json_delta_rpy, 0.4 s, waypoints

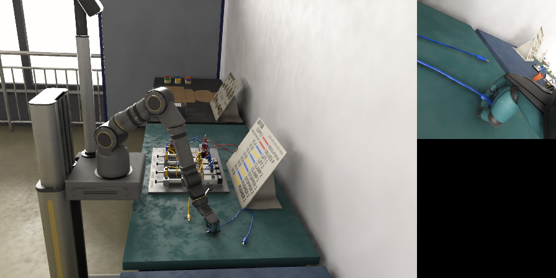R 454 -222 -2, 11 7 -99, 48 -88 0, 0, tips 14 30 89, 15 47 91, 5 37 53. Base. Camera 299 -1295 832, 10 92 -39, 99 -9 6

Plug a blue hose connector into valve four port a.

{"arm": {"position": {"x": 0.2, "y": -0.2, "z": 0.1}, "thumb": {"thumb_x": 0.0, "thumb_y": -1.1, "thumb_z": 0.1}, "index": {"index_x": -0.7, "index_y": 0.1, "index_z": 0.1}, "middle": {"middle_x": 0.0, "middle_y": -0.5, "middle_z": 0.7}}, "base": {"forward": 0.1, "left": -0.1, "turn_left": 0.0}}
